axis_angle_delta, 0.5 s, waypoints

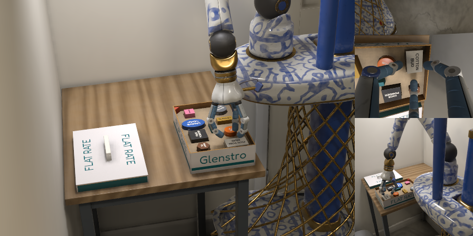R 271 304 94, -4 23 -97, 51 84 18, 49, tips 0 -35 146, 28 15 145, -27 16 146. Base. Camera 639 1690 959, -13 -86 -50, -98 18 -5

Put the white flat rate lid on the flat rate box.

position: 0.1 -0.2 1.2; rotation: 0.25 0.97 -0.05 0.1; gripper: 5.2; thumb: 0.0 0.1 0.1; index: 0.2 0.2 0.1; middle: -0.3 0.1 0.1
